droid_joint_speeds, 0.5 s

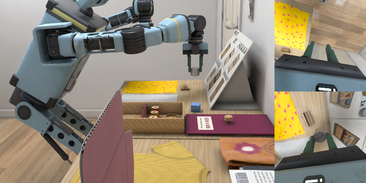R joints 126 15 -82 54 -94 98 -49, 665 -142 108, 0 0 -100, 100 -4 0, 38. L joints 137 40 -81 119 107 -100 82, 420 148 182, 0 0 -100, 0 100 0, 40. Torso joints 306. Base. Camera 567 -1627 467, -11 95 -29, 99 10 -5

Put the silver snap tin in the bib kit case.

[0.00, -0.01, 0.00, 0.00, 0.00, 0.00, 0.00, 1.00, 0.00, 0.01, 0.00, 0.00, 0.00, 0.00, -0.01, 0.64, 0.000, 0.000, -0.166, -0.004]
